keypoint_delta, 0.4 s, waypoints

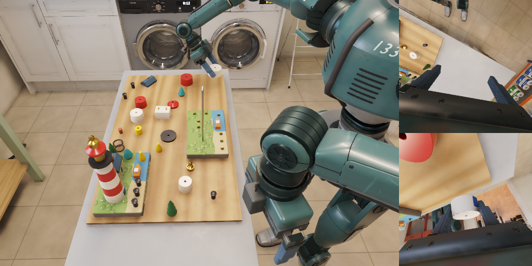R 58 664 1012, 59 78 -20, 32 0 95, 57. L 107 446 218, 0 100 0, 27 0 -96, 110. Base. Camera 1595, -1 72 69, 100 1 0

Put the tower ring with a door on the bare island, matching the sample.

R506431439447500470490500423 L500500500 B500500500
